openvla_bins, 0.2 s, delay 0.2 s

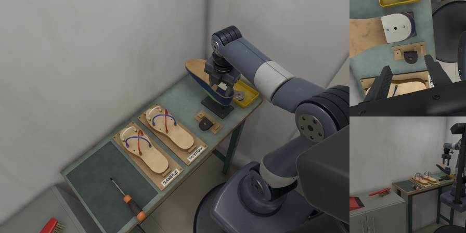R 162 -102 862, 8 47 88, 77 54 -36, 58. Base. Camera 884, -7 -55 -83

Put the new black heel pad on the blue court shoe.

114 142 133 129 139 133 134 128 128 128
